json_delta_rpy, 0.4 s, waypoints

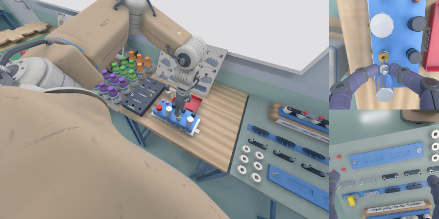R 452 -433 275, 0 0 -100, 0 100 0, 126, tips 0 -74 146, 0 74 147. L 357 224 87, 0 0 -100, 97 23 0, 12, tips 0 14 146, 0 -14 146. Base. Head 44 55. Camera 69 50 577, 41 40 -82, 70 -72 0

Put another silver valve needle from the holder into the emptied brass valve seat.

{"right": {"position": {"x": 0.0, "y": 0.1, "z": 0.0}, "rotation": {"roll": 0.0, "pitch": -0.1, "yaw": 0.0}}, "left": {"position": {"x": -0.9, "y": 1.4, "z": -0.9}, "grip": 0.00, "thumb": {"thumb_x": 0.0, "thumb_y": -4.0, "thumb_z": -1.2}, "index": {"index_x": 0.0, "index_y": 6.9, "index_z": -2.8}}}
